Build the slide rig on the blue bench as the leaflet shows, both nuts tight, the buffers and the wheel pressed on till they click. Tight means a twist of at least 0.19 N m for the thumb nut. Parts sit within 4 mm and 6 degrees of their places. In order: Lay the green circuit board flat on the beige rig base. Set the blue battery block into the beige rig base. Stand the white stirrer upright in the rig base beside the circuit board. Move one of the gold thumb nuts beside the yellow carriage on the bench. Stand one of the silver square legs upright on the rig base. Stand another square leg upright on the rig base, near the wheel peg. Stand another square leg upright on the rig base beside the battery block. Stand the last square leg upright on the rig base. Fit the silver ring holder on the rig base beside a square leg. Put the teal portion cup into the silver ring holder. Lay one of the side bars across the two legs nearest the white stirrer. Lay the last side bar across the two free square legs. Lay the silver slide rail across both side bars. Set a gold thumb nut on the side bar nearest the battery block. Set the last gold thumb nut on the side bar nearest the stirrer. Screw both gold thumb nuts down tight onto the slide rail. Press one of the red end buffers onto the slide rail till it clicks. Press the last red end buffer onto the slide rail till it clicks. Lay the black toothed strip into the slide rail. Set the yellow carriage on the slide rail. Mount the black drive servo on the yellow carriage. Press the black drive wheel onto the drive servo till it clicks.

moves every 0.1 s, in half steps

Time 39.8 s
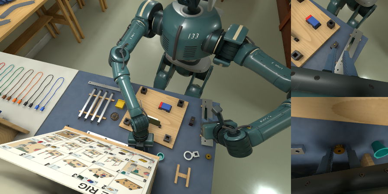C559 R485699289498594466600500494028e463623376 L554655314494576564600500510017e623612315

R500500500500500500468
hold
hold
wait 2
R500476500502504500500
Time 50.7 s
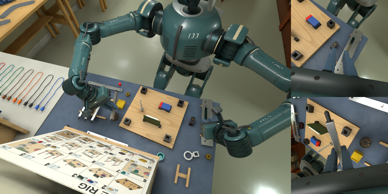C559 R457659329551586499417549473011e429613405 L554655314494576564600500510017e623612315

R553472413461474474500
R551486410459476476500
R562494421457478478500e534528456
R579494436455480478500 Le498498500
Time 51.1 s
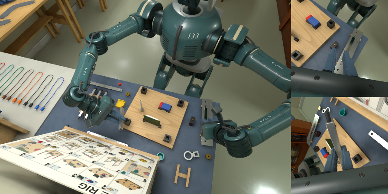C559 R469655312567573487434551444011e437619394 L554655314494576564600500510017e623612315

R590494457455482480500
R600494471451484479500
R601496483451486481500
R601492491451486483500
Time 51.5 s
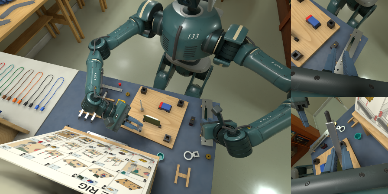C559 R490653305580555474449537422011e437627394 L554655314494576564600500510017e623611315

R600492495451488485500
R600494495451490485500
R594498495453494488500
R582500496458496490500
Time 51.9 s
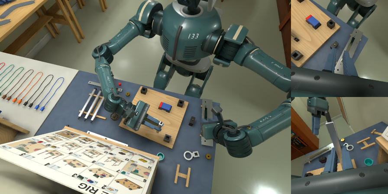C559 R510652304587535464458512410011e438638395 L554655314494576564600500510017e623612315

R554510499472498493500
R530520500486498495500
R510516499
R502506500498500500500
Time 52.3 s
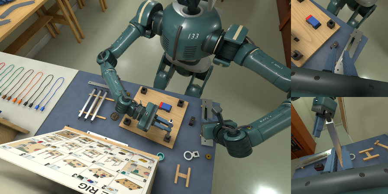C559 R518654304588526461460501409011e441645394 L554655314494576564600500510017e623612315

hold
hold
R500502500
R500504500
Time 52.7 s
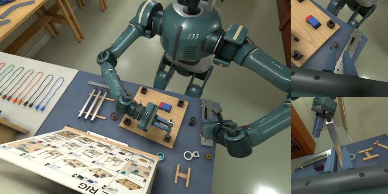C559 R518655304588526461459500409011e440646395 L554655314494576564600500510017e623612315

R500506500
R500506500500502500500
R500506500
R498508500
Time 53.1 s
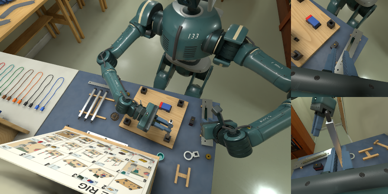C559 R518656304588526460459500409011e440646395 L554655314494576564600500510017e623612315

R498510500
R500512500
R502510500
R500512500
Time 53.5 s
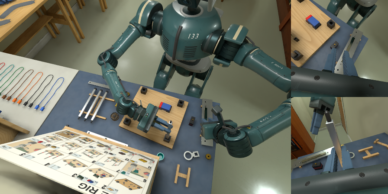C559 R518658304588526460459500409011e441648395 L554655314494576564600500510017e623612315

R500512500
R500512500
R500510500
R500510500
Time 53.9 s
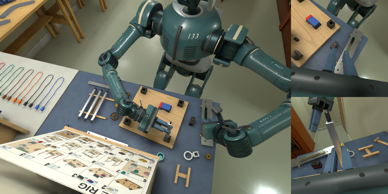C559 R518661304588526460459500409011e441649395 L554655314494576564600500510017e623612315

R498510500
R498510500
R500512500
R500512500
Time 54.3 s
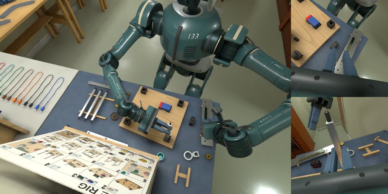C559 R518663304588526460459500409011e442650396 L554655314494576564600500510017e623612315

R500512500
hold
hold
R500504500500500500510
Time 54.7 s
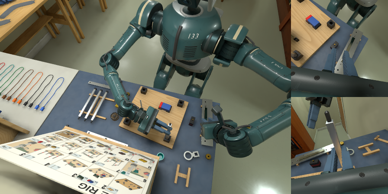C559 R518664304588526460459500409011e442651396 L554655314494576564600500510017e623611315

hold
hold
hold
hold
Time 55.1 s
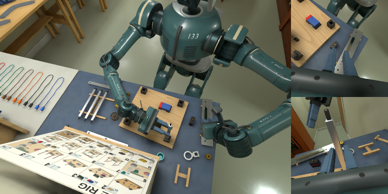C559 R518664304588526460459500409021e442651396 L554655314494576564600500510017e623612315

hold
hold
R479492511
R455488522502500500509
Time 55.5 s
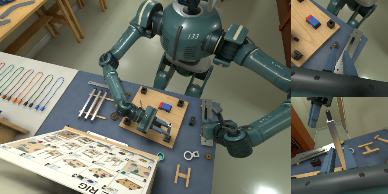C559 R515663305588526460459500409022e441651397 L554655314494576564600500510017e623612315

R432494531518502505500
R422504536536502508500
R416514540547506512500
R414522540553508515500
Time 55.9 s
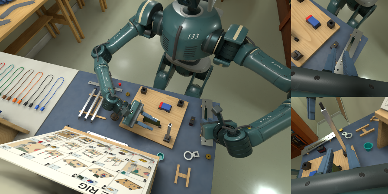C559 R499665313584542466455521413030e433643403 L554655314494576564600500510017e623612315

R416526538555512515500e475440513
R418528538555514517500e481444511
R416528538553516519500e485446511
R416526538553518521500e492452504
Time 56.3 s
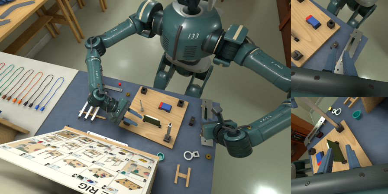C559 R481671320574564479442545432030e428632406 L554655314494576564600500510017e623611315

R412526540553522523500
R414526540549522525500
R414526540547524526500
R414524540545526528500
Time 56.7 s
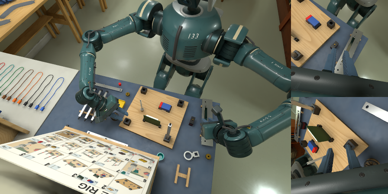C559 R462676328558581493423551462030e427624407 L554655314494576564600500510017e623611315

R414524540543530530500
R414524540541530530500
R412524540540532532500
R412524538538532534500
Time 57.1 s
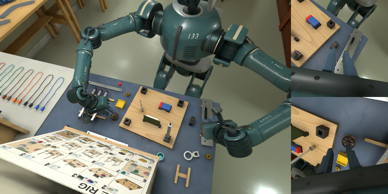C559 R443681336538592508408538495030e427619407 L554655314494576564600500510017e623611315

R410522537534534538500
R414522540530532538500e506482492
R416522538526532537500e506484492
R426522534522528533500
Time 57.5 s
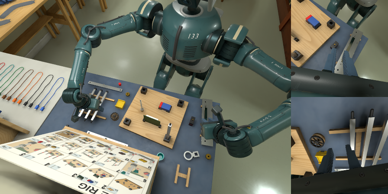C559 R425686344515597521403510522030e429615405 L554655314494576564600500510017e623611315

R449526525515520525500
R473528519507510514500
R490520509504504506500
hold
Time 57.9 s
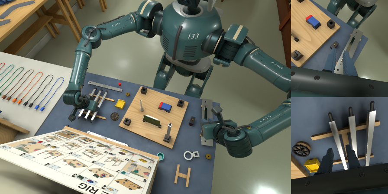C559 R420691347508596526405500530030e429616405 L554655314494576564600500510017e623611315

hold
hold
R504510502
R506520506
R503530510
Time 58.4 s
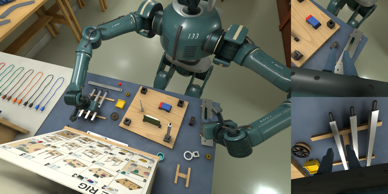C559 R420693348508596526404500529030e429617405 L554655314494576564600500510017e623611315

R504532508
R504528506
R502520506
R500512504
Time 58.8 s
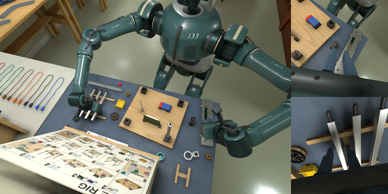C559 R421698349508596526404500529030e428620406 L554655314494576564600500510017e623611315

hold
hold
R500498500500500500470
hold
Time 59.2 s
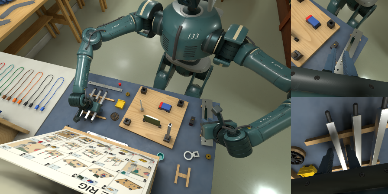C559 R421699350508596526404500529028e428620406 L554655314494576564600500510017e623611315

hold
hold
hold
hold
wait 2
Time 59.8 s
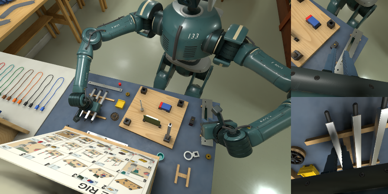C559 R421699350508596526404500529011e428620406 L554655314494576564600500510017e623611315

R502478498500498498500
R506456496496494494500
R521446489487484479500
R537452484480472467500
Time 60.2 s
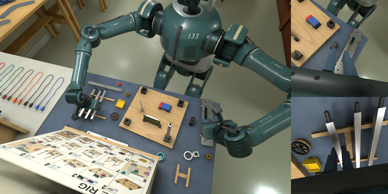C559 R423691348513597523403507524011e427617408 L554655314494576564600500510017e623611315

R545458478474466461500
R547462476470464460500
R547462476466464462500
R547460474464464462500
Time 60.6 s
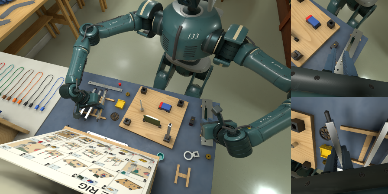C559 R432683344536593509407536495011e424618412 L554655314494576564600500510017e623611315

R549460474460466464500
R549462476458468466500
R547460476453470470500e489516521
R545460476453472472500e491518518
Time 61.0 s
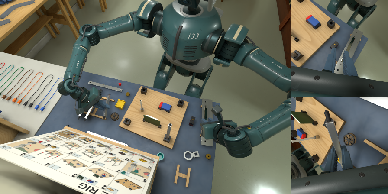C559 R443675339558581494424551461011e422622416 L554655314494576564600500510017e623611315

R547458474449472473500e493520518
R547460476449474473500
R545456476447478475500
R543458476445480477500
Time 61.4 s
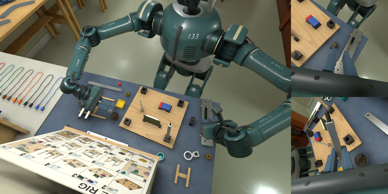C559 R453666334575563480444544430011e421627420 L554655314494576564600500510017e623612315

R545458476443482479500
R545458476441486481500
R543458476441490483500
R541464478445492485500
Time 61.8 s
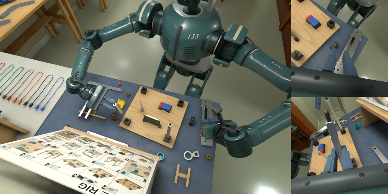C559 R462657329585539466457517411011e421635423 L554655314494576564600500510017e623612315

R531482484460496490500
R523500489474498493500
R510506495
hold
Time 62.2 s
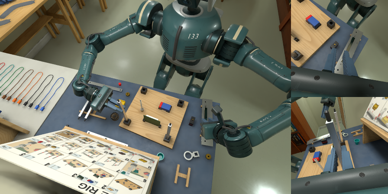C559 R467655327588526461460501409011e422641423 L554655314494576564600500510017e623612315

hold
hold
R500502500
R500504500
R500506500
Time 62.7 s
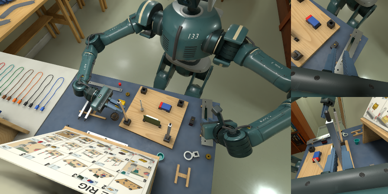C559 R467656326588527461460501409011e422641423 L554655314494576564600500510017e623612315

R498508500
R500508502
R500510502
R500510500
